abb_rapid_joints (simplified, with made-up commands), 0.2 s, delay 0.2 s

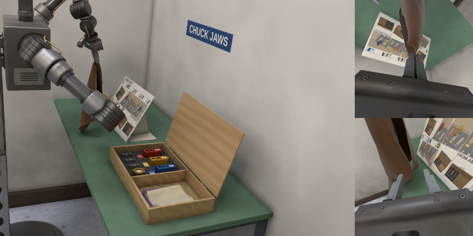R joints 52 40 -102 114 5 -5 -131, 409 -2 179, 21 93 -30, 98 -22 0, 45. L joints 139 8 -113 135 -66 17 -130, 405 141 427, 28 20 -94, -36 93 9, 2. Torso joints 922. Base. Camera -55 -1774 880, 43 83 -35, 90 -42 12
T_ROB_R: MoveAbsJ [52.5,40.0,-102.4,114.0,5.4,-4.5,-131.4], v10, fine, tool0;
T_ROB_R: g_MoveTo 44.8;
T_ROB_L: MoveAbsJ [138.6,8.4,-112.7,135.3,-65.6,16.7,-130.0], v10, fine, tool0;
T_ROB_L: g_MoveTo 2.0;
Set_torso [922.5];
Set_base [0.0,0.0,0.0];

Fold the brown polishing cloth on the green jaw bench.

T_ROB_R: MoveAbsJ [51.3,37.0,-100.2,113.0,8.1,-7.9,-130.5], v80, fine, tool0;
T_ROB_L: MoveAbsJ [138.6,8.4,-112.7,135.3,-65.6,16.7,-130.1], v10, fine, tool0;
T_ROB_L: g_MoveTo 0.0;
Set_base [-0.1,0.0,0.0];
